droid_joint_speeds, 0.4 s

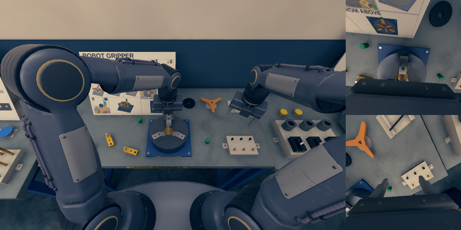R joints -33 15 -42 110 -12 57 30, 395 -274 122, 0 0 -100, -51 -86 0, 84. L joints -32 37 -2 97 -19 57 42, 431 17 93, 0 0 -100, 0 -100 0, 21. Torso joints 503. Base. Head 0 54. Camera 45 -1 646, 58 0 -81, 0 -100 0

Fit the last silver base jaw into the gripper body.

[0.00, 0.00, 0.00, 0.00, 0.00, 0.00, 0.00, 0.23, 0.01, 0.02, -0.01, 0.02, -0.01, -0.04, 0.00, 1.00, 0.000, 0.000, 0.000, 0.000, 0.00, 0.00]
